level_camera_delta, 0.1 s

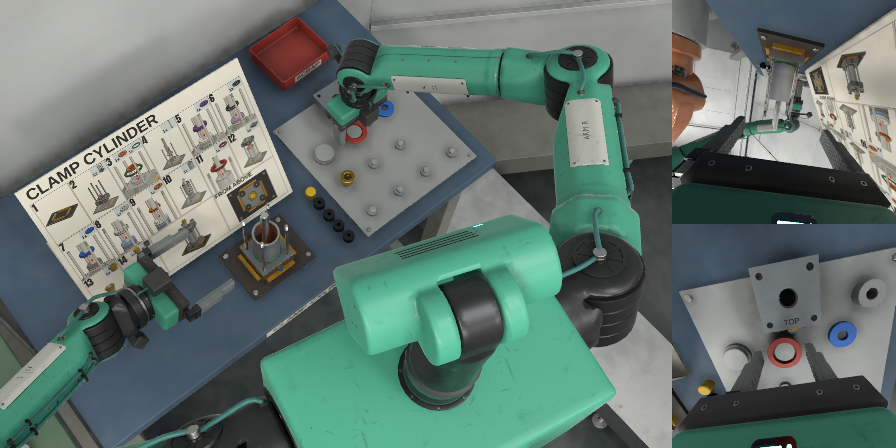R 90 1412 865, 1 100 0, 77 -1 63, 61. L -167 1298 536, 72 21 66, -67 0 74, 110. Base. Camera 1436, 4 91 42, 100 -4 0

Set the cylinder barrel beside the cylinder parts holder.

R500490500500500500500 L500500500 B500500500
